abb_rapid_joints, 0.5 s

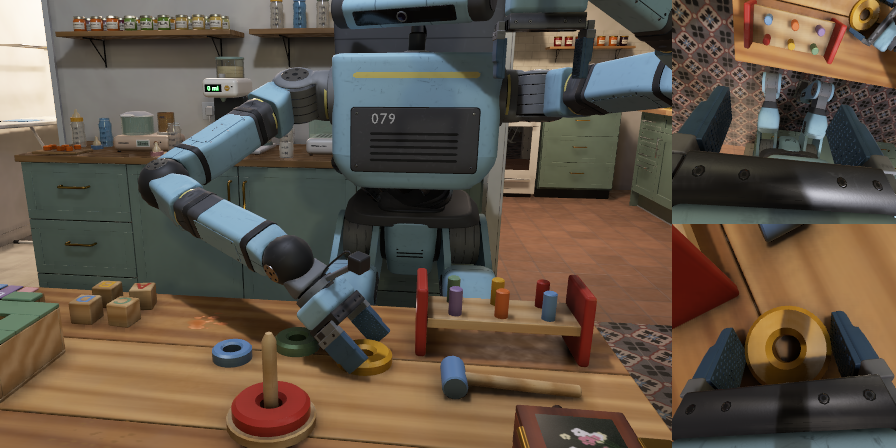R joints 63 32 -82 86 -89 38 -32, 664 -59 26, 21 71 -67, 96 -29 0, 83. L joints 97 30 -68 91 -83 115 -117, 599 166 421, 0 0 -100, 0 -100 0, 94. Torso joints 203. Camera 1405 2 410, -96 -14 -26, -14 99 0
T_ROB_R: MoveAbsJ [63.1,31.9,-81.9,85.7,-88.5,38.1,-32.2], vmax, fine, tool0;
T_ROB_R: g_MoveTo 82.9;
T_ROB_L: MoveAbsJ [96.9,30.1,-67.9,90.6,-83.1,115.3,-116.7], vmax, fine, tool0;
T_ROB_L: g_MoveTo 94.0;
Set_torso [202.7];

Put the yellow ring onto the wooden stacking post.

T_ROB_R: MoveAbsJ [67.5,33.1,-79.2,86.2,-85.3,43.3,-31.9], vmax, fine, tool0;
T_ROB_R: g_MoveTo 72.9;
